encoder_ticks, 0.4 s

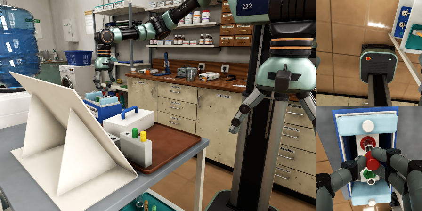R joints 2 58 74 60 -79 -3, 421 -612 1008, 7 0 -100, 98 -19 7, 4, tips 0 -11 145, 12 11 146, -12 10 146. L joints 42 -12 57 -9 -99 96, 619 130 1038, 0 0 -100, 0 -100 0, 126, tips 0 75 145, 12 -74 147, -12 -74 147. Torso joints 915. Base. Camera 1034 164 1201, -77 -57 -28, -60 80 0
2067,2710,2888,2725,1148,2018,4,0,-11,145,12,11,146,-12,10,146,2525,1914,2696,1947,917,3146,126,0,75,145,12,-74,147,-12,-74,147,915,0,0,2048

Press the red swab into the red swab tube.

2073,2691,2872,2706,1157,2008,0,0,2,139,12,0,142,-12,0,142,2525,1914,2696,1947,917,3146,126,0,75,145,12,-74,147,-12,-74,147,915,0,0,2048
